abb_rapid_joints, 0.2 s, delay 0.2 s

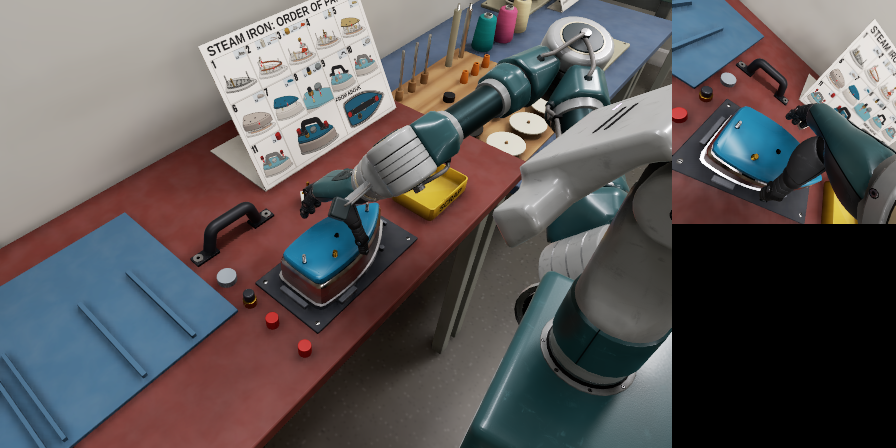R joints 126 62 -117 139 -113 77 -93, 431 -164 94, 0 0 -100, 99 -14 0, 96, tips 15 -16 121, 21 110 122, 4 110 124, -12 111 119, -28 108 100. Torso joints 555. Base. Camera 113 308 707, 38 -57 -72, -83 -56 0
MoveAbsJ [126.3,61.8,-117.3,139.1,-112.9,77.4,-92.8], vmax, fine, tool0;
g_MoveTo 96.0;
Set_thumb [15.0,-16.0,121.0];
Set_index [20.9,110.1,121.9];
Set_middle [4.1,110.4,123.5];
Set_ring [-12.1,110.8,119.2];
Set_little [-28.2,108.3,99.6];
Set_torso [554.8];
Set_base [0.0,0.0,0.0];

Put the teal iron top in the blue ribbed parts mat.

MoveAbsJ [125.6,61.7,-117.6,139.1,-113.8,77.1,-92.4], vmax, fine, tool0;
Set_thumb [15.0,-15.9,120.5];
Set_index [20.9,109.1,121.8];
Set_middle [4.1,110.2,123.2];
Set_ring [-12.2,110.8,119.3];
Set_little [-28.1,108.7,99.3];
